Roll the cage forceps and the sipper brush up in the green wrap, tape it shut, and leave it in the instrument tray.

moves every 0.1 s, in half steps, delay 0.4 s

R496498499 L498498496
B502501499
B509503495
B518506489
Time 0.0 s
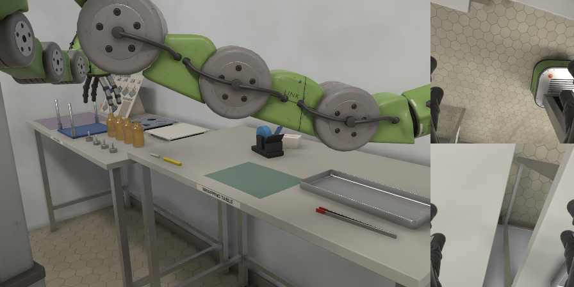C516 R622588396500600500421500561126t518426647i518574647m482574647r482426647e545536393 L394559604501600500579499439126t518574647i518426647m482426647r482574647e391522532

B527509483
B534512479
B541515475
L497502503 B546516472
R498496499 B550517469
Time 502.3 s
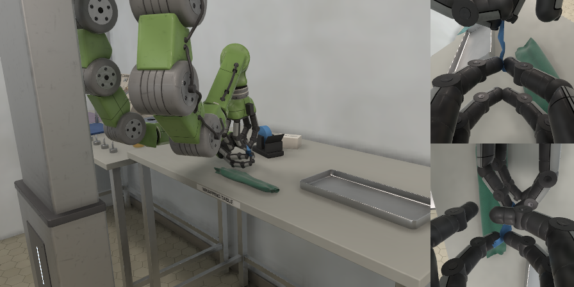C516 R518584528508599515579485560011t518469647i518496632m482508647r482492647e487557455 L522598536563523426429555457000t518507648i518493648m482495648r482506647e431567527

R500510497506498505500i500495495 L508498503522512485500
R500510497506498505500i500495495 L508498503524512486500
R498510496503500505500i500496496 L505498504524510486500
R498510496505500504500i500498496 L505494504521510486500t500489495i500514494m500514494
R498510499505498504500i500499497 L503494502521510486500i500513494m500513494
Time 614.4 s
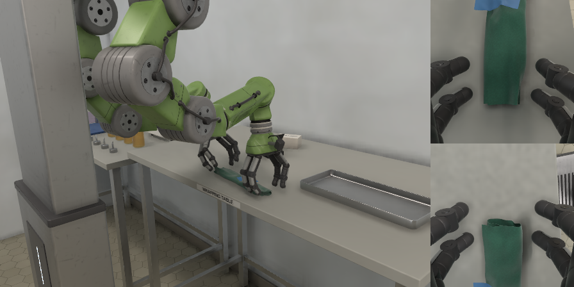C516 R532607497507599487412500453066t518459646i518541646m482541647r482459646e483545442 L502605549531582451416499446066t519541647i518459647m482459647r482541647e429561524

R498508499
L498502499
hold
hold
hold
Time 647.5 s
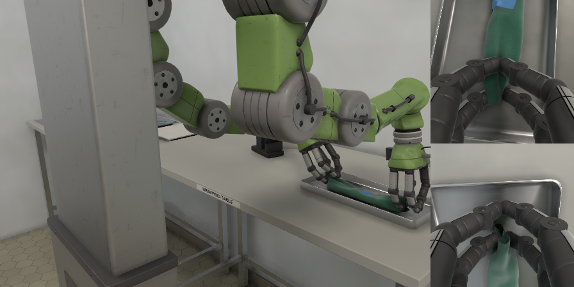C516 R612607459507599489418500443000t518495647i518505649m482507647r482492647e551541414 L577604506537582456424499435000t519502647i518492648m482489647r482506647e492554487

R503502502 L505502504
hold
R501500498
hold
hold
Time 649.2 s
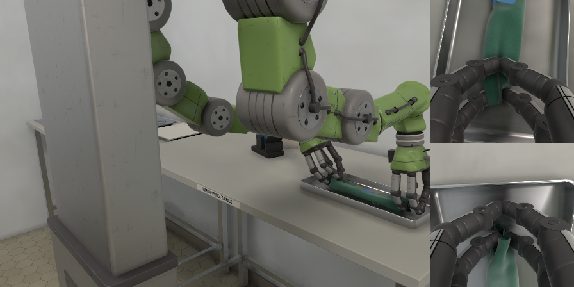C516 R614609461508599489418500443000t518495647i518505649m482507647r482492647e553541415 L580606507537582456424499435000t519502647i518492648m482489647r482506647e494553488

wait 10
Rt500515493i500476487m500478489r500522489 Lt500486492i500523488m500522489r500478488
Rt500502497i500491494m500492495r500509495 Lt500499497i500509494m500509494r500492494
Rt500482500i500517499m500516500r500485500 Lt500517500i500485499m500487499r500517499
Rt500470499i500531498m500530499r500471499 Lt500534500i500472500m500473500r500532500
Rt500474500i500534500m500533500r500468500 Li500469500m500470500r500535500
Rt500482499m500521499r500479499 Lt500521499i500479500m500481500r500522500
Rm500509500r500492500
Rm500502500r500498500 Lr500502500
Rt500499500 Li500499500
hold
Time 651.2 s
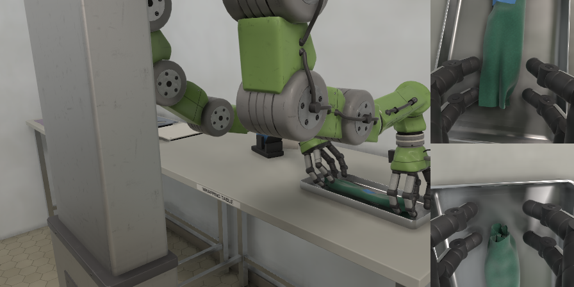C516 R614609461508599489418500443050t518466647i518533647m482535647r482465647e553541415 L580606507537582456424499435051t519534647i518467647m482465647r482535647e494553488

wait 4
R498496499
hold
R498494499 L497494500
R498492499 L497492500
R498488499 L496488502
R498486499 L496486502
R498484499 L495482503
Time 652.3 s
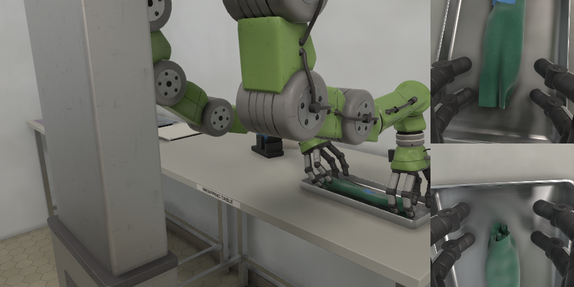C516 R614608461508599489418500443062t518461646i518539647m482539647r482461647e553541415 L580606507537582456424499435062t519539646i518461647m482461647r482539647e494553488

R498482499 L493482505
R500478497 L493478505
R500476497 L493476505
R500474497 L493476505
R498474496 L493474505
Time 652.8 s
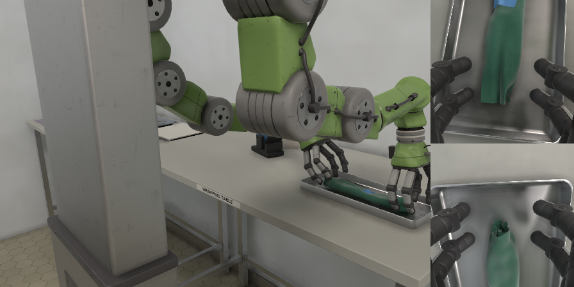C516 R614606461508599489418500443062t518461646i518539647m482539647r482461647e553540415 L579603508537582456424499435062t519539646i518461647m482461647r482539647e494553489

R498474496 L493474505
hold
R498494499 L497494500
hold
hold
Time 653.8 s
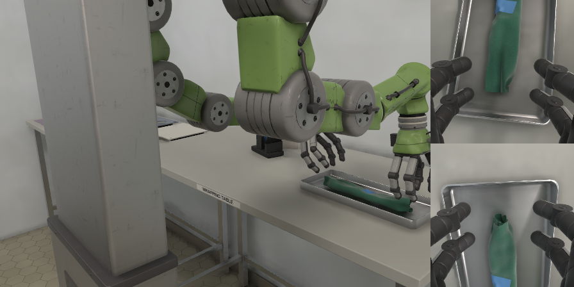C516 R615598460508599489418500443062t518461646i518539647m482539647r482461647e553537415 L577596510537582456424499435062t519539646i518461647m482461647r482539647e493551490

R490498515501474506500t500505500i500492499m500492499r500508499 L481492505
R491498518501472506500t500502500i500498500m500498500r500502500 L479492504
R488500519501470506500t500504499i500494499m500495499r500505499 L479490504
R486500517501470506500t500499500i500501500m500501500r500499500 L476492504
R486498517502468507500 L475490506
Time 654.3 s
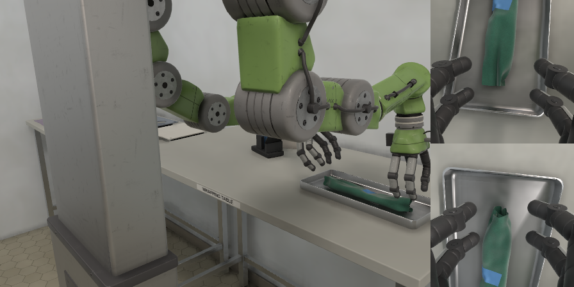C516 R613598463507599491428498431050t518467646i518533647m482534647r482467647e552536415 L574594511538582456424500435062t519539646i518461647m482461647r482539647e491551489

R488500519502466507500 L475490506
R488500521502464507500 L475488506
R487500523502464507500 L475488506
R487498523502464507500 L474490507
R486500522502464507500 L472490506
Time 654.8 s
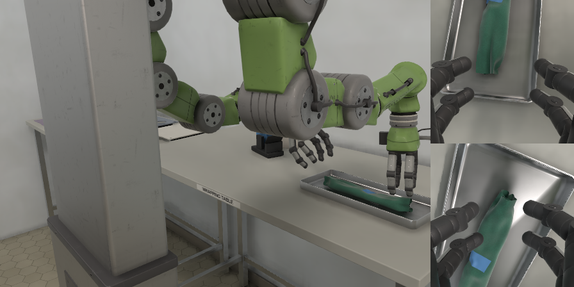C516 R610598468503600493449495414044t518469646i518530646m482530646r482470646e553534418 L569592513538582456424500435062t519539646i518461647m482461647r482539647e488551489

R487500523502462507500 L472488506
R487500523502462507500 L473488505e492504501
R487498523502464507500 L473488505
R487498520502464507500 L473488505
R490496520502464507500 L475488506
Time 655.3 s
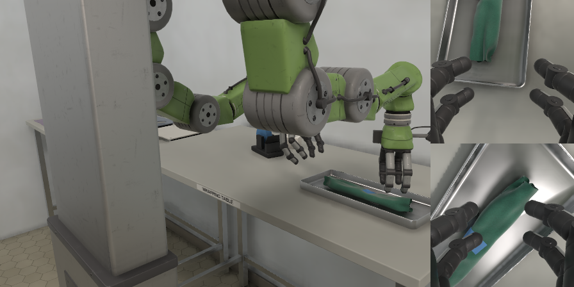C516 R608599474499600494479494402046t518469646i518530646m482531646r482470646e555532422 L562590515538582456424500435062t519539646i518461647m482461647r482539647e485551488

R488500519502466507500 L476490504
R487500520501466506500 L476490504
R487500520502468504500 L478490503
R488500516503470505500 L479490504
R490500515502472507500 L481490505
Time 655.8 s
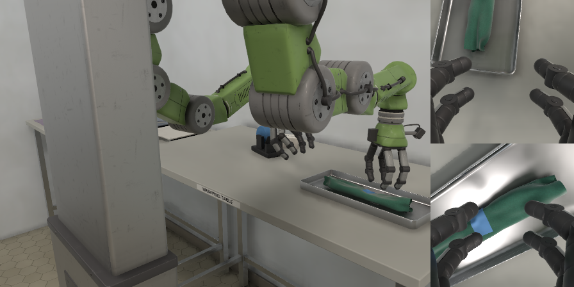C516 R604599481494600494516495401046t518469646i518530646m482531646r482470646e557529427 L555587517538582456424500434062t519539646i518461647m482461647r482539647e481551488

R492498514501474506500 L481492505
R492498514502476504500 L482492504
R490500513502478504500 L485492503
R491500511502480504500 L486492502
R492498507500484503500 L486494502
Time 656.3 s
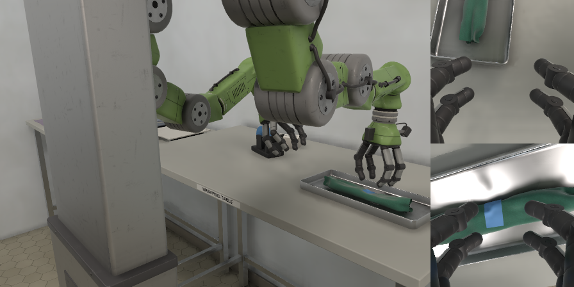C516 R602599486491599494540498408046t518469646i518530646m482531646r482470646e558526430 L551585519538582456425500434062t519539646i518461647m482461647r482539647e479550487

R496498502502490501500
Re500528503
hold
R498498496500500500500
hold
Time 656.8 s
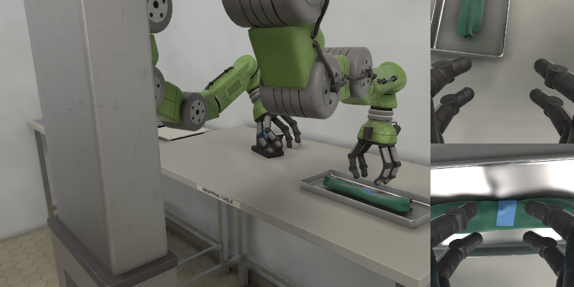C516 R600600489488599492556500417046t518469646i518530646m482531646r482470646e559524434 L547583520538582456424500435062t519539646i518461647m482461647r482539647e478549487

Rt500502500i500498500m500498500r500502500
R497500495t500505500i500495500m500496500r500504500
R495502491
R493504489t500505500i500495500m500496500r500504500e497514495
R494504488t500505500i500496500m500496500r500504500
R493504489t500505500i500496500m500496500r500504500
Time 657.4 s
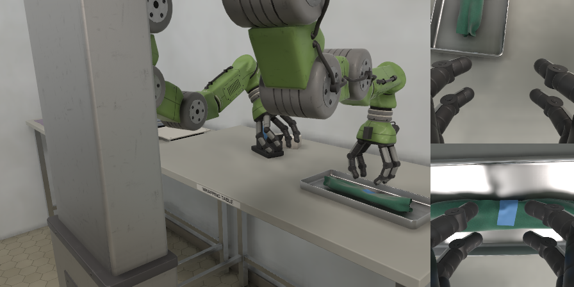C516 R599599490488599492558500419045t518469646i518530646m482530646r482470646e559525434 L547583520537582456424499435062t519539646i518461647m482461647r482539647e478549487

R493504489t500505500i500496500m500496500r500504500e497514495 Le503498502
R491506488t500504500i500496500m500496500r500504500
R493506487t500504500i500496500m500496500r500504500
R494504488t500504500i500496500m500496500r500504500
R494506488t500504500i500496500m500496500r500504500
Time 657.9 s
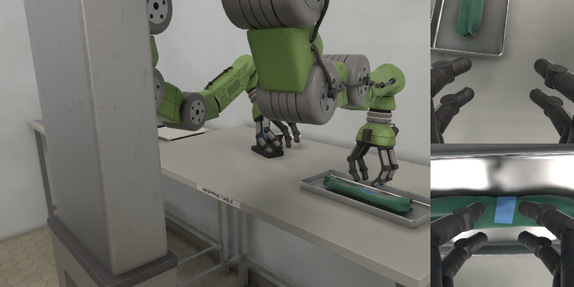C516 R598600488489599493558500418030t518477646i518523646m482524646r482476646e557527432 L547583520537582456424499435062t519539646i518461647m482461647r482539647e478549487

R493506489t500504500i500496500m500496500r500504500
R495506491497500500500t500504500i500496500m500496500r500504500
R495504493t500504500i500496500m500496500r500504500
R497506495t500504500i500496500m500496500r500504500
R498506496t500504500i500496500m500496500r500504500
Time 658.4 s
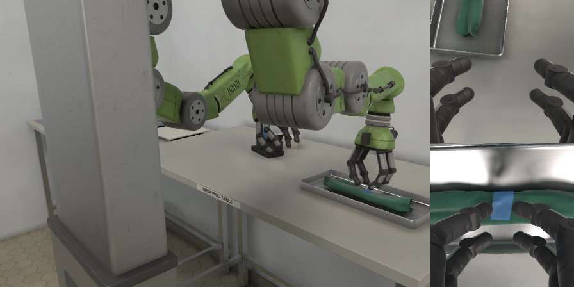C516 R597602485489599493558501419018t518484646i518518646m482519646r482482646e556530430 L547583520537582456424499435062t519539646i518461647m482461647r482539647e478549487

R498504496t500504500i500496500m500496500r500504500
R498504496t500504500i500495500m500496500r500504500
R498504496t500504500i500495500m500496500r500504500
R500506497t500503500i500495500m500496500r500504500
R500506497i500496500m500496500r500504500
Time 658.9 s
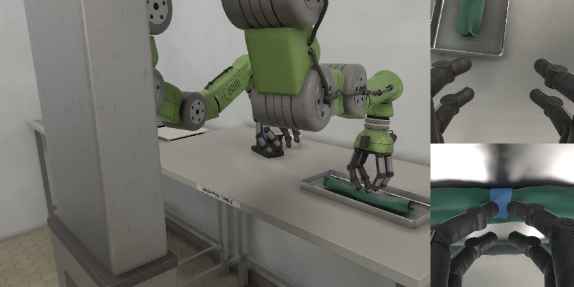C516 R596604484488599491558500419006t518490646i518512646m482513646r482487646e555531429 L547583520537582456424499435062t519539646i518461647m482461647r482539647e478549487

R500506497t500505500i500494500m500496501r500504501
R497504498i500494499m500495500r500504500
R497506498t500505500i500494499m500494500r500506500
R498510496t500504498i500495498m500496498r500504498
R500498497500500500500t500509495i500486494m500488494r500513494
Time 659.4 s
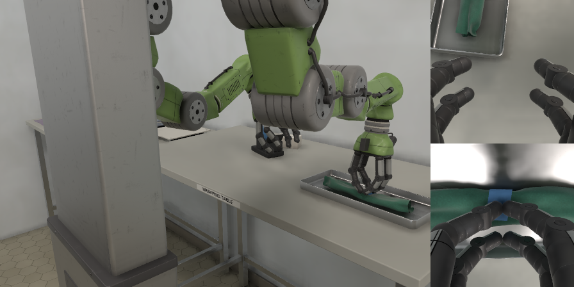C516 R596606484488599491558500419000t518494647i518507647m482508646r482493646e555532429 L547583520537582456424499435062t519539646i518461647m482461647r482539647e478549487

R497498498t500515492i500478489m500480489r500520489
R498500499t500517492i500475487m500477488r500523488
Rt500516492
hold
hold
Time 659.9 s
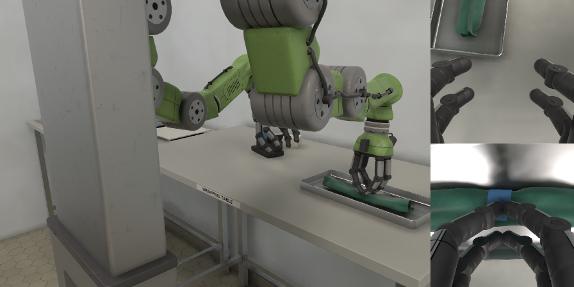C516 R596606484489599492558499419000t518496647i518506648m482506647r482494647e555532429 L546583520537582456424499435062t519539646i518461647m482461647r482539647e478549487

hold
hold
R497500498
hold
R498502496e502512501 Le502498501
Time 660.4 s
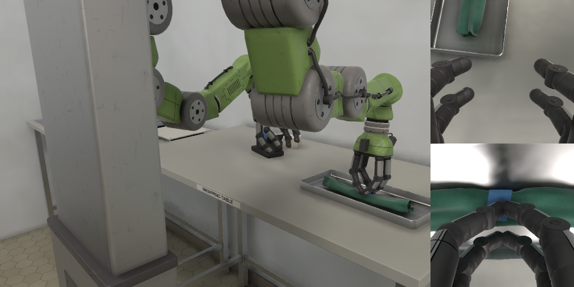C516 R596606484489599491558499419000t518497647i518505648m482505647r482495647e555532429 L547583520537582456424499435062t519539646i518461647m482461647r482539647e478549487

hold
hold
hold
hold
hold
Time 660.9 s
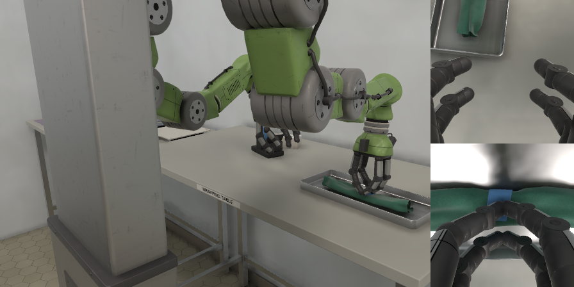C516 R596606484489599492558499418000t518497647i518505648m482505647r482495647e555534429 L547583520537582456424499435062t519539646i518461647m482461647r482539647e478549487

hold
hold
hold
hold
R497504498
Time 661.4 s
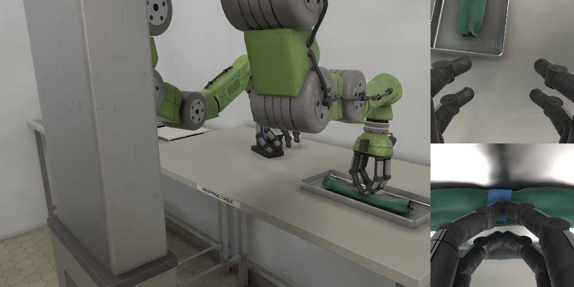C516 R596606484489599492558499418000t518497647i518505648m482505647r482495647e555534429 L547583520537582456424499435062t519539646i518461647m482461647r482539647e478549487

hold
R498506496
hold
hold
hold
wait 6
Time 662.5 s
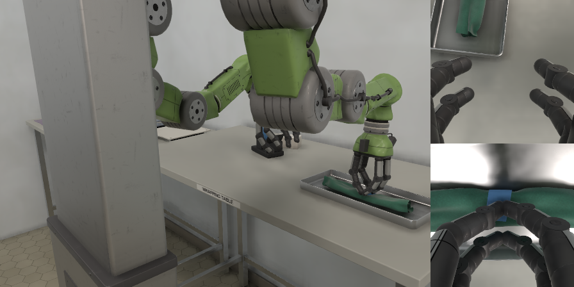C516 R596606484489599492558499418000t518497647i518505648m482505647r482495647e555534429 L546583520537582456424499435062t519539646i518461647m482461647r482539647e478549487

hold
R500498497
R498498496
R498494496
R498490496
R497486498
R498482499
R498482499
R501482498
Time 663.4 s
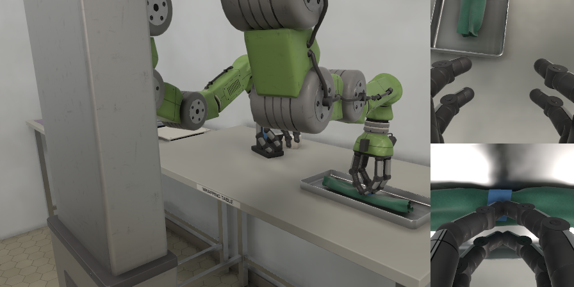C516 R596606484489599491558499419000t518497647i518505648m482505647r482495647e555534429 L547583520537582456424499435062t519539646i518461647m482461647r482539647e478549487

R503480500t500499500i500499499m500499500r500501500
R504478501
R504476501t500499499m500498499
R504478501r500502499
R503484500t500502499i500496498m500495498r500504498
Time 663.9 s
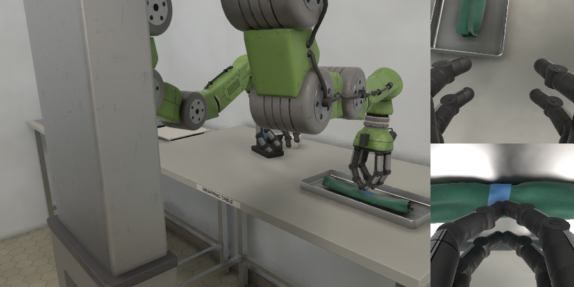C516 R596602484489599491558500418000t518497647i518505648m482505647r482495647e555532429 L547583520537582456424499435062t519539646i518461647m482461647r482539647e478549487

Rt500508496i500488494m500488494r500512494
Rt500509496i500486493m500486493r500514493
Ri500487494
Rt500510495i500484492m500484492r500516492
hold
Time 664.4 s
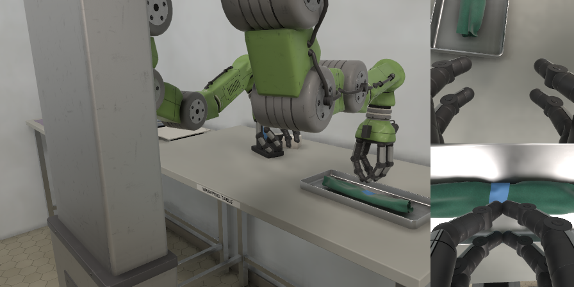C516 R597597485489599491558500418000t518495647i518506648m482507648r482493648e555530429 L547583520537582456424499435062t519539646i518461647m482461647r482539647e478549487

hold
Rt500510495m500484492r500516492
Ri500484492
hold
Rm500483492
hold
Rm500484492
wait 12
R497496488t500509495i500485492m500485492r500515492e498492493
R496492476501500498500t500496500i500499498m500499498r500501498
R494486465t500470503i500527502m500527502r500473502
R492484458502500497500t500457502i500545501m500544501r500456501
R493480457i500542500m500542500r500458500
R494482452502500497500t500476497i500529498m500529498r500472498
R495480451r500487498
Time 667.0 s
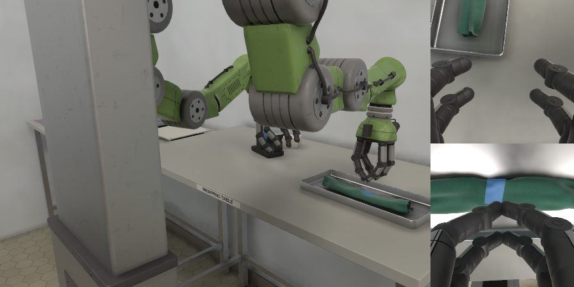C516 R597596482489599492558500419000t518493647i518506646m482507647r482493647e555529428 L547583520537582456424499435062t519539646i518461647m482461647r482539647e478548487

R494480447501500498500m500506499
R494478442502500497500
R495478438502500497500t500499500
R493478438502500497500
R493478441501500496500
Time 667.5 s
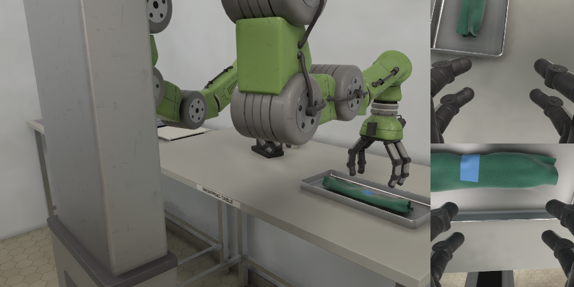C516 R595591471492600495558500418090t518447647i518553647m482553647r482447647e549531417 L547583520537582456424499435062t519539646i518461647m482461647r482539647e478548487

R492478443
R492480443501500498500
R494482447501500498500
R494484449502500497500
R493484457
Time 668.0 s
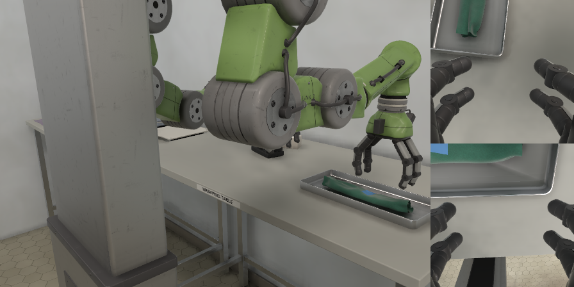C516 R594585455496600498558500418092t518446647i518554647m482554647r482446647e540530403 L547583520537582456424499435062t519539646i518461647m482461647r482539647e478548487

R492486458500500497500
R494488465
R496490469500500500500
R496492482
R497496490500500500500
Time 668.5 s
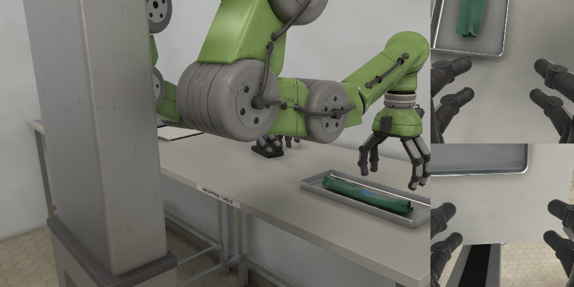C516 R593581443499600500558501419092t518446647i518554647m482554647r482446647e534535396 L547583520537582456424499435062t519539646i518461647m482461647r482539647e478548487

R498500499
hold
hold
hold
hold
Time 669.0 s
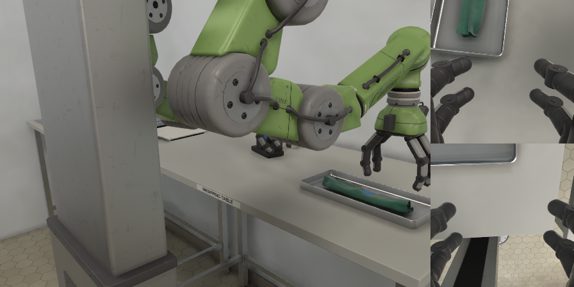C516 R592579439499600501558501419092t518446647i518554647m482554647r482446647e532536394 L547583520537582456424499435062t519539646i518461647m482461647r482539647e478548487

hold
hold
hold
hold
hold
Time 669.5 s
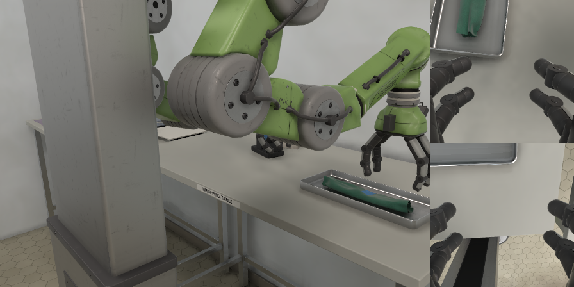C516 R592579439499600500558501419092t518446647i518554647m482554647r482446647e532536394 L547583520537582456424499435062t519539646i518461647m482461647r482539647e478548487

hold
hold
hold
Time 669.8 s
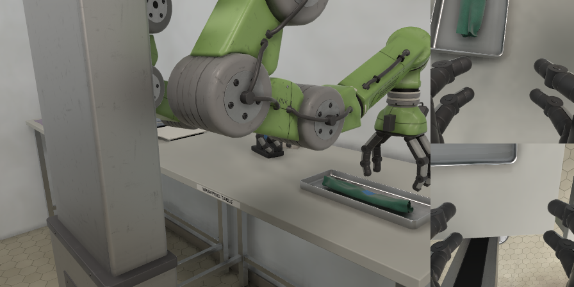C516 R592579439499600500558501419092t518446647i518554647m482554647r482446647e532536394 L547583520537582456424499435062t519539646i518461647m482461647r482539647e478548487

hold
hold
hold
hold
hold
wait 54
done
